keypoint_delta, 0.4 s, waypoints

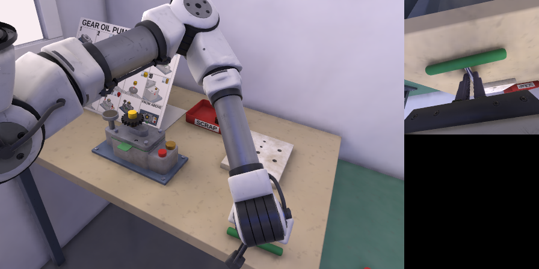R 167 498 385, 26 76 59, -91 0 41, 9. Base. Camera 517, 4 58 81, 100 -7 0

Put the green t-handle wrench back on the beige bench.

R500500500517500492483500508
